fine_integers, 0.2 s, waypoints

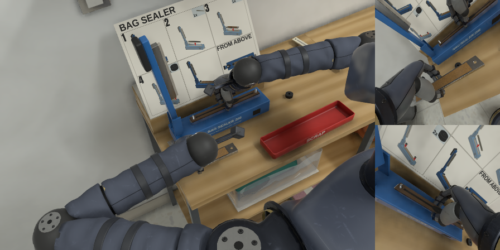R 582 -15 73, 0 0 -100, 100 1 0, 18, tips 15 30 124, 23 63 125, 6 62 125, -9 40 59, -21 40 53. L 423 165 73, 0 0 -100, -100 -2 0, 27, tips 15 -24 124, 24 -66 125, 6 -67 125, -10 -43 58, -21 -42 52. Base. Camera -74 310 810, 64 -19 -74, -41 -90 -12
58229,-1453,7327,-22092,-22279,16,1765,1506,2986,12376,2339,6251,12529,570,6249,12527,-943,4002,5869,-2120,3992,5336,42289,16466,7294,22389,-22037,-12,2727,1526,-2397,12445,2352,-6597,12541,626,-6652,12511,-988,-4275,5786,-2134,-4156,5209,0,0,0

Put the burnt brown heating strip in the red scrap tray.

58252,-1441,8372,-22094,-22278,0,285,1604,4042,12068,2308,5769,12353,634,5766,12291,-950,4008,5751,-2099,4047,5284,42271,16456,7320,22391,-22038,-14,1211,1610,-3113,12311,2296,-6186,12440,603,-6309,12387,-995,-4278,5799,-2118,-4078,5185,-5,6,-3
